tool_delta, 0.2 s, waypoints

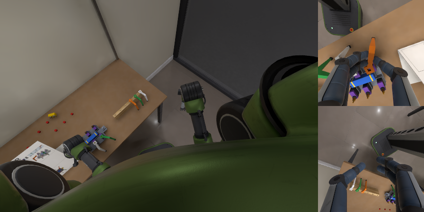R 144 687 291, 2 99 -13, -15 -12 -98, 25, tips 0 -22 146, 12 21 147, -12 21 147. L -481 901 27, 7 99 -9, -95 4 -31, 7, tips 0 12 145, 12 -12 147, -12 -13 146. Base. Camera 1006, 0 93 38, 100 0 0

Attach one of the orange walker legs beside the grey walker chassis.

R500500500500500500501t500500499i500500500m500500500 L500501505500499501493t500491496i500508497m500506497 B500499500
